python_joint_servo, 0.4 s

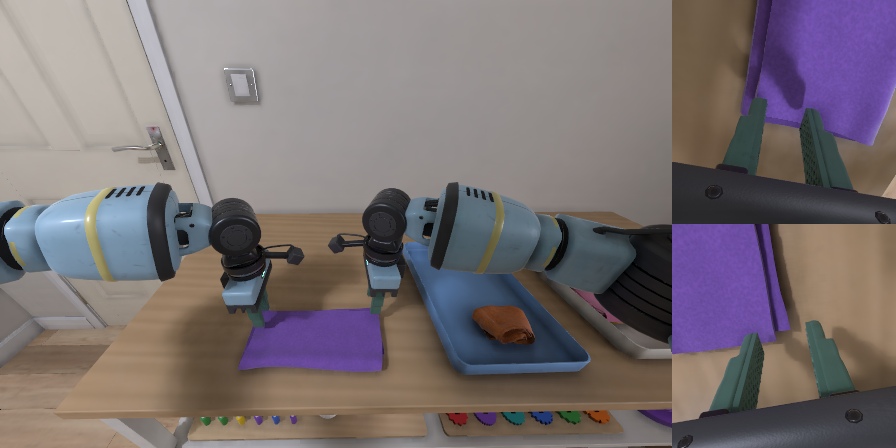R joints 128 22 -93 88 93 -87 -26, 561 -81 809, 0 2 -100, 100 2 0, 34. L joints 139 34 -107 100 100 -78 -25, 531 151 805, 0 -2 -100, -100 -2 0, 27. Torso joints 275. Base. Head 0 32. Camera 243 0 1197, 85 0 -53, 0 -100 0
right.servo_j([2.232, 0.390, -1.619, 1.528, 1.623, -1.524, -0.452])
right.gripper.move(0.034)
left.servo_j([2.418, 0.590, -1.874, 1.751, 1.745, -1.354, -0.442])
left.gripper.move(0.027)
torso.move(0.275)
base.move(0.000, 0.000, 0.000)
head.move(0.000, 0.559)

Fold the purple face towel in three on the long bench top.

right.servo_j([2.226, 0.406, -1.645, 1.567, 1.617, -1.495, -0.429])
left.servo_j([2.401, 0.552, -1.901, 1.670, 1.747, -1.325, -0.490])
left.gripper.move(0.030)
